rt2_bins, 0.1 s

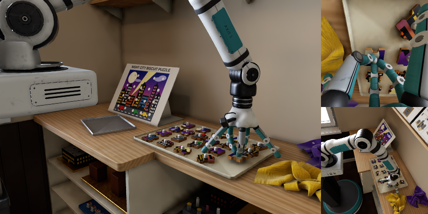R 602 -187 37, 0 0 -100, 74 67 0, 8, tips 0 -11 145, 109 -36 132, 7 10 146, -7 10 146, -109 -36 132. Base. Camera -81 -649 371, 60 77 -23, 79 -62 0

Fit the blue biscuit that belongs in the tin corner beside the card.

0 127 133 135 128 128 128 255 128 128 128 126 129 130 128 128 128 128 128 128 130 129 130 128 128 128
